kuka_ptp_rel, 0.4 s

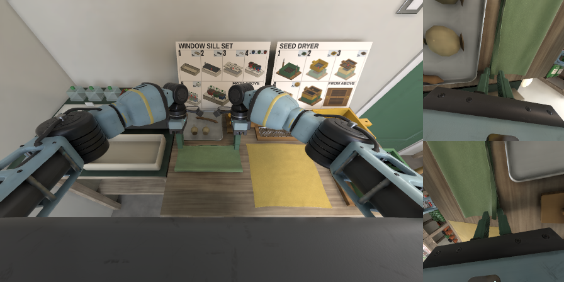R joints 91 11 -78 53 86 -102 -47, 522 -104 26, -42 0 -91, 91 -1 -42, 19. L joints 95 13 -87 52 92 -99 -51, 530 130 23, -42 1 -91, -91 1 42, 18. Torso joints 440. Base. Head 0 54. Camera 168 0 543, 59 0 -81, 0 -100 0

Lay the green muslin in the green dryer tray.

R: PTP_REL {A1 3.55, A2 0.35, A3 -0.35, A4 2.66, A5 1.97, A6 -0.62, A7 -1.92}
R: GRIP(41.5)
L: PTP_REL {A1 3.28, A2 3.66, A3 -0.26, A4 10.41, A5 1.92, A6 0.26, A7 11.47}
L: GRIP(42.9)
